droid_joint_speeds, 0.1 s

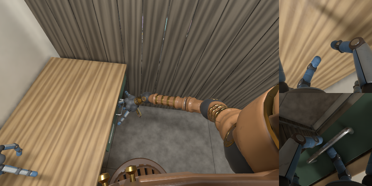R joints 50 42 -113 75 80 -24 -49, 636 -9 729, 28 66 -70, 28 65 71, 21, tips 0 -23 179, 146 0 158, 0 17 176, -144 0 160. L joints 93 111 -142 129 69 -29 0, 343 556 997, 13 -6 -99, -79 60 -14, 44, tips 0 32 179, 146 0 157, 0 -32 179, -146 0 157. Torso joints 508. Base. Head -15 57. Camera 102 -17 1739, 52 -14 -84, -26 -97 0

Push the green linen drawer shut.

[0.00, 0.00, 0.00, -0.01, 0.02, 0.00, -0.02, 0.83, 0.000, 0.000, 0.000, 0.000, 0.000, 0.000, -0.006, 0.039, 0.011, 0.000, 0.000, 0.000, 0.00, 0.00, 0.00, 0.00, -0.01, 0.00, 0.00, 0.78, 0.000, 0.000, 0.000, 0.000, 0.000, 0.000, 0.000, 0.000, 0.000, 0.000, 0.000, 0.000, 0.001, 0.000, 0.000, 0.00, 0.00, 0.00]
